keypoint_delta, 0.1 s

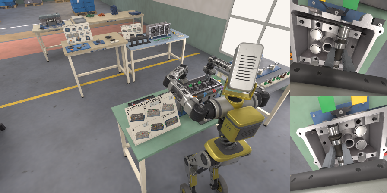R 585 873 1351, -1 100 -1, 46 -1 -89, 20. L 300 875 1205, 0 100 0, -46 0 89, 20. Base. Camera 1042, -2 62 78, 100 3 0

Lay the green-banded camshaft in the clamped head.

R500506499511500485493500520 L501504499508500483490500518 B500500500
